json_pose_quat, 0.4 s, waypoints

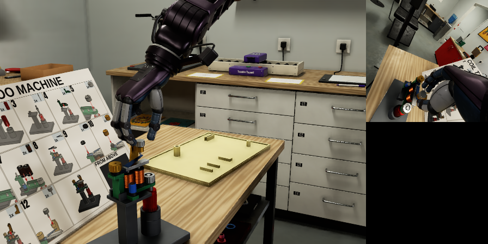R 593 34 200, -1 -1 -100, 87 50 -1, 23, tips 12 22 104, 20 58 105, 6 57 105, -8 35 48, -18 35 43. Base. Camera 551 677 402, -4 -96 -27, -100 4 0
{"arm": {"position": [0.593, 0.034, 0.200], "rotation": [0.001, -0.501, -0.865, 0.007], "gripper": 0.023, "thumb": [0.012, 0.022, 0.104], "index": [0.020, 0.058, 0.105], "middle": [0.006, 0.057, 0.105], "ring": [-0.008, 0.035, 0.048], "little": [-0.018, 0.035, 0.043]}, "base": [0.000, 0.000, 0.000]}

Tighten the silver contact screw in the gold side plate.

{"arm": {"position": [0.595, 0.035, 0.202], "rotation": [0.001, -0.234, -0.972, 0.003], "gripper": 0.031, "thumb": [0.012, 0.017, 0.104], "index": [0.020, 0.061, 0.105], "middle": [0.006, 0.061, 0.105], "ring": [-0.008, 0.034, 0.054], "little": [-0.017, 0.032, 0.049]}}
